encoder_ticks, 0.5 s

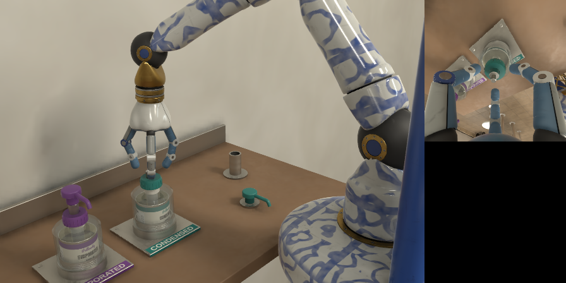R joints 4 32 35 98 -18 55 -167, 503 193 165, 2 6 -100, -92 -40 -4, 59, tips 0 -38 147, 32 19 147, -32 19 147. Torso joints 579. Base. Camera -289 762 615, 67 -64 -38, -70 -72 -3
2098,2407,2451,3158,1840,2670,153,59,0,-38,147,32,19,147,-32,19,147,579,0,0,2048

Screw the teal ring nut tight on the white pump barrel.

2062,2442,2438,3137,1792,2692,143,59,0,-37,147,32,18,147,-32,18,147,579,0,0,2048
